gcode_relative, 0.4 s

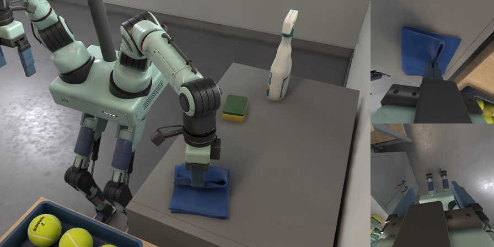R 296 23 1095, 0 0 -100, 0 -100 0, 94. L 342 574 957, 3 2 -100, 94 33 3, 4. Camera 872 791 1581, -71 -33 -63, -43 91 0

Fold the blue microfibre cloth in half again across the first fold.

T2 G91 G1 X18.4 Y4.9 Z-10.1 A0.2 B0.5 C0.0 S0.0
